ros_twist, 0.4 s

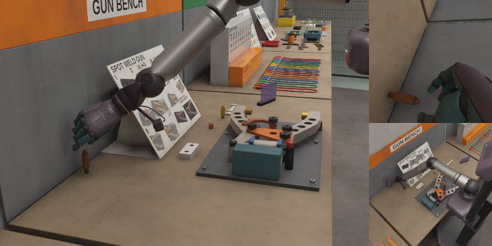R 781 270 87, 69 -18 -70, 25 97 0, 23, tips 15 21 125, 15 74 126, 6 44 74, -10 40 66, -21 39 59. Base. Camera 199 1156 487, 31 -90 -32, -95 -32 -1

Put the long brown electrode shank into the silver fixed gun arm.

twist: {linear: {x: 0.000, y: -0.001, z: -0.071}, angular: {x: -0.01, y: 0.01, z: 0.00}}
gripper: {position: 0.023}
thumb: {thumb_x: 0.000, thumb_y: 0.000, thumb_z: 0.000}
index: {index_x: 0.000, index_y: 0.000, index_z: 0.000}
middle: {middle_x: 0.000, middle_y: 0.000, middle_z: 0.000}
ring: {ring_x: 0.000, ring_y: 0.000, ring_z: 0.000}
little: {little_x: 0.000, little_y: 0.000, little_z: 0.000}
cmd_vel: {linear: {x: 0.000, y: 0.000}, angular: {z: 0.000}}
